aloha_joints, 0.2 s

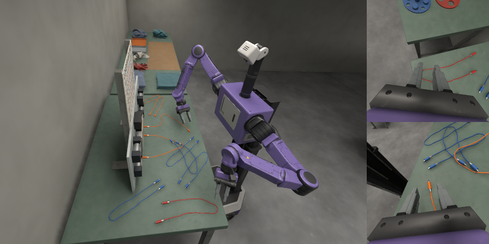R joints 154 38 -13 131 30 -51 52, 317 -204 68, -15 73 -67, 98 21 0, 46. L joints 136 103 54 137 -77 -128 -49, 394 450 163, 30 44 -85, 82 -57 0, 28. Torso joints 742. Base. Camera 756 795 954, -29 -71 -64, -95 32 8
[2.372, 1.792, 0.939, 2.395, -1.336, -2.239, -0.847, 0.30, 2.685, 0.658, -0.227, 2.283, 0.527, -0.888, 0.908, 0.49, 0.742, 0.000, 0.000, 0.000]

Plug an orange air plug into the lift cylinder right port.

[2.371, 1.786, 0.939, 2.396, -1.333, -2.241, -0.839, 0.30, 2.684, 0.660, -0.229, 2.282, 0.527, -0.889, 0.907, 0.49, 0.742, 0.000, 0.000, 0.022]
